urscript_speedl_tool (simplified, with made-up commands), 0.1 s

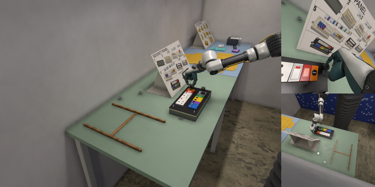R 299 532 1061, 0 100 0, -57 0 82, 15, tips 16 26 124, 17 67 125, 7 45 69, -10 42 62, -21 41 56. Base. Camera 599, -2 48 87, 100 4 0

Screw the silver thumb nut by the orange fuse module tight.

speedl(in_tool([0.000, 0.000, 0.000, 0.00, 0.00, 0.00]), a=5)
rq_move(230)
set_thumb([-0.046, 0.032, 0.002])
set_index([0.033, -0.033, 0.001])
set_middle([0.000, 0.000, 0.000])
set_ring([0.000, 0.000, 0.000])
set_little([0.000, 0.000, 0.000])
set_base([0.000, 0.000, 0.00])
